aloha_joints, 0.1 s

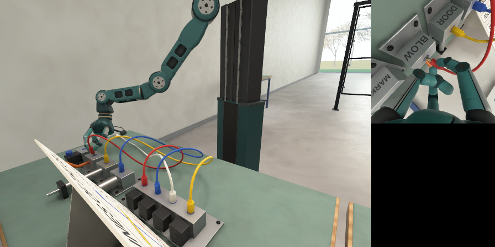R joints 26 30 53 21 -83 -88, 577 -58 77, 45 75 -49, 26 41 87, 21, tips 0 29 104, 15 8 152, -9 5 151. Torso joints 807. Base. Camera 540 733 387, -41 -86 -30, -89 44 -4
[0.455, 0.530, 0.931, 0.366, -1.446, -1.529, 0.14, 0.000, 0.029, 0.104, 0.015, 0.008, 0.152, -0.009, 0.005, 0.151, 0.807, 0.000, 0.000, 0.000]

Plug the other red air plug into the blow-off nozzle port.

[0.472, 0.526, 0.938, 0.365, -1.455, -1.543, 0.04, 0.000, 0.029, 0.105, 0.006, 0.004, 0.149, 0.003, -0.002, 0.144, 0.807, 0.000, 0.000, 0.000]
